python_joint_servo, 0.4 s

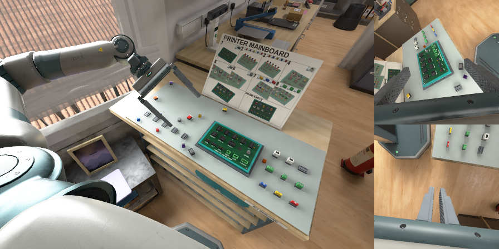R joints 109 74 -83 143 -66 101 -9, 343 -340 1087, 0 0 -100, 99 -16 0, 13. L joints 65 73 -67 119 -51 60 -91, 466 221 1028, -5 -81 -58, -85 34 -40, 128. Torso joints 705. Base. Camera 122 34 1424, 56 28 -78, 45 -90 0
right.servo_j([1.902, 1.290, -1.448, 2.500, -1.156, 1.758, -0.157])
right.gripper.move(0.013)
left.servo_j([1.137, 1.282, -1.168, 2.078, -0.883, 1.044, -1.587])
left.gripper.move(0.128)
torso.move(0.705)
base.move(0.000, 0.000, 0.000)

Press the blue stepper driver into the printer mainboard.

right.servo_j([1.903, 1.290, -1.447, 2.500, -1.155, 1.758, -0.158])
left.servo_j([1.258, 1.199, -1.226, 2.036, -1.247, 1.380, -1.926])
